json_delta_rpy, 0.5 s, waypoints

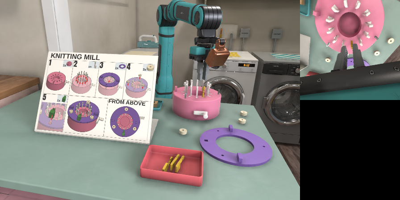R 585 233 166, -1 0 -100, -58 81 0, 14. Camera 1497 213 399, -92 -20 -35, -21 98 1

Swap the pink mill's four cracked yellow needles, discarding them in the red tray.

{"arm": {"position": {"x": 9.7, "y": 11.1, "z": -5.2}, "rotation": {"roll": 0.2, "pitch": -0.3, "yaw": -4.5}}}
